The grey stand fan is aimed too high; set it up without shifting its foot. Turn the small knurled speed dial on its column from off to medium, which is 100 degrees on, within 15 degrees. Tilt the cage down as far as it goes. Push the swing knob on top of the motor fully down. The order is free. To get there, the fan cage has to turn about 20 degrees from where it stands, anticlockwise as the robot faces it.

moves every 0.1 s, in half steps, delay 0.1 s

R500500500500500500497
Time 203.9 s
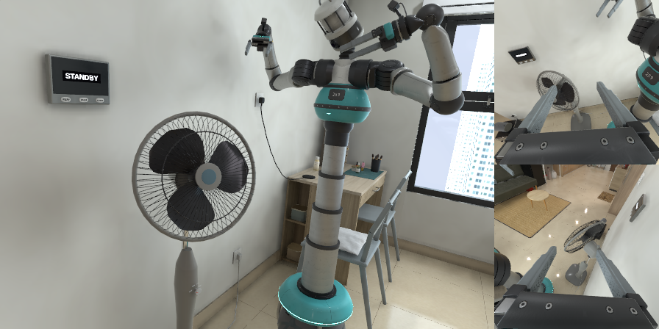C513 R507458617485556419401498517080e540484688 L576464514423539551559512580080e657495503

R487502484498498499500
R466506457494494498494
R449512432493490497504
R440518418493490495490
R442522412493490497500
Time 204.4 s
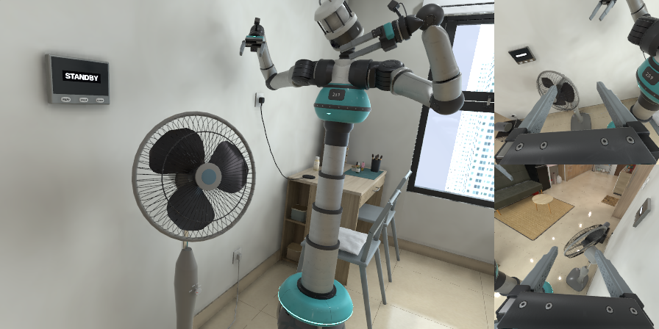C513 R499459607491553416401501511070e535483686 L576464514423539551559512580080e657495503

R445528411490490498497
R445534411490492498500
R444540413490494498496
R446544414487494499500
R449548415486496498496
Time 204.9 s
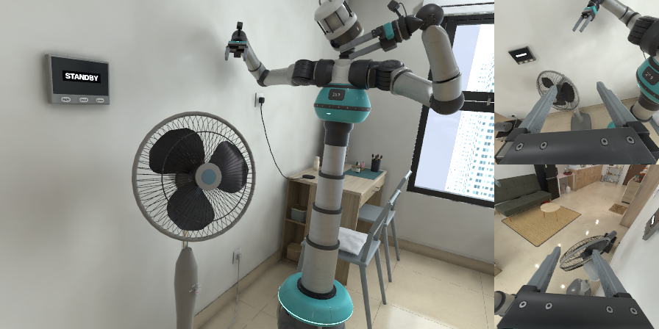C513 R484469583500547412400505503063e522479680 L576464514423539551559512580080e657495503

R453552417486498498500
R451558420486500498496
R450560424485502500500
R449562426483506499495
R445566431483510499500
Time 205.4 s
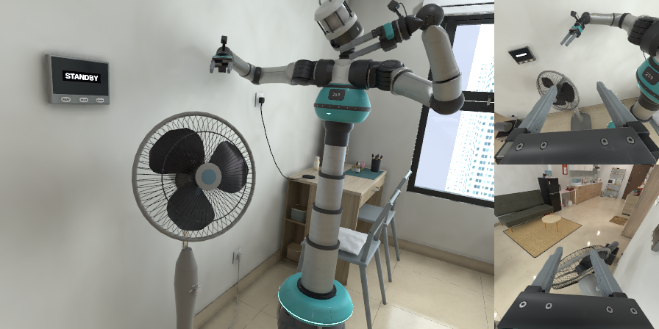C513 R471484561502535406400507500051e512478672 L576464514423539551559512580080e657495503

R439572439487514501500
R437574443489522500500
R437574443491528501500
R442566453495532502500
R450552470499536502500
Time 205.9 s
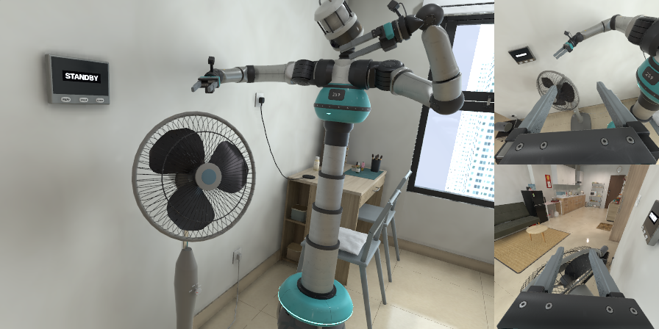C513 R456503545486525404402507517050e502477660 L576464514423539551559512580080e657495503

R463534489502532501500
R480520502504522502500
R491512507504512502500
R495510507504510500500e501496503
R493510506505510498500e499494502
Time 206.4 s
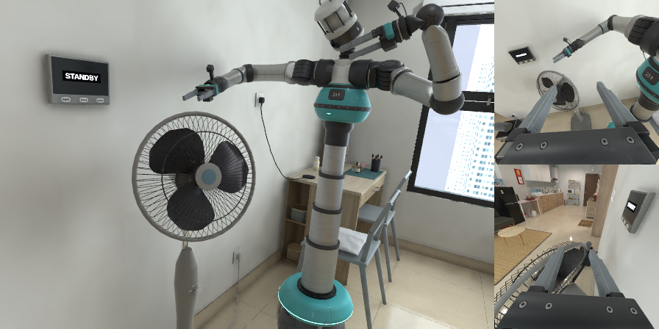C513 R449510543466526410407505537050e500476656 L576464514423539551559512580080e657495503

R493510506505508498500e500496500
R496510505504508500500e499500502
R495510507504510500500e501500503
R495518526510518498500e505488509 Le501500498
R497528547518524494500
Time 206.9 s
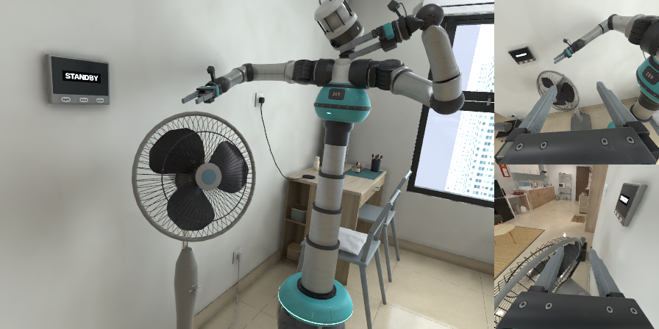C513 R448513545458531415411505545050e500475656 L576464514423539551559512580080e658495503

R505542565525528491500
R514544569529524488500
R520540561527516488500
R522538551523508486500
R515524530515504491500
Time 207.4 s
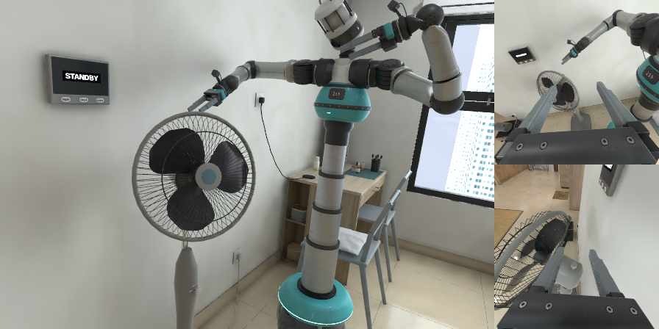C513 R451523561448553433421500562050e504471662 L576464514423539551559512580080e658495503

R506508511506502496500
hold
hold
R497508481500500500488
R496516463500500500473
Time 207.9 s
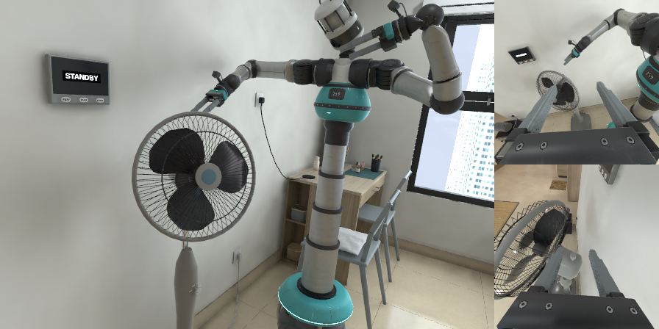C513 R452526564448557436422500563050e505470664 L576464514423539551559512580080e658495503

R494520452
R494522447500500500470
R495522446
R495522446500500500479e477528451
R501516448e483528458
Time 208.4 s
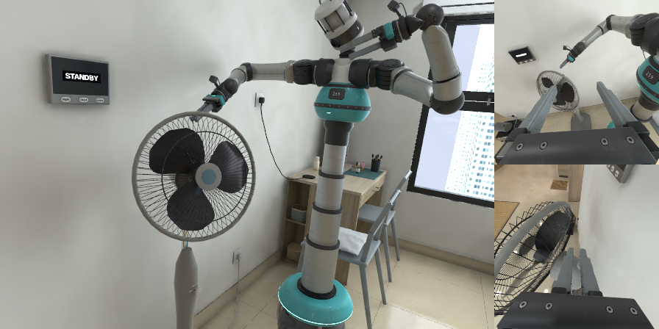C513 R451531550449557436422500563007e498475653 L576464514423539551559512580080e658495503

R507510453
R513502460
R518500462
R521504461
R522510459
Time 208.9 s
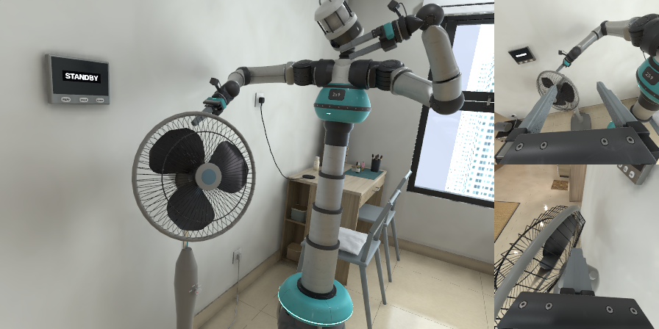C513 R454533538449557436422500563000e494481643 L576464514423539551559512580080e657495503

R523516456
R527520453
R526524455
R524528458
R522528464
